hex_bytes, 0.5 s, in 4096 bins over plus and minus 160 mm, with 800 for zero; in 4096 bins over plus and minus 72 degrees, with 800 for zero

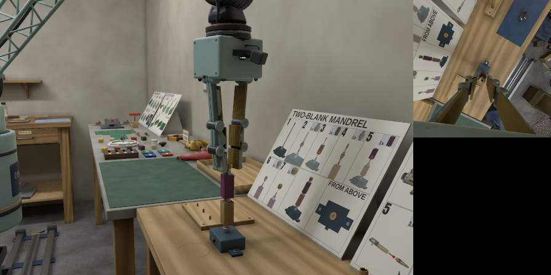R 44 156 729, 0 100 0, -77 0 -64, 30. Camera 346, 0 15 99, 100 0 0

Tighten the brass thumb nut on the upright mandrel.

8008008008027FC3C7D3B
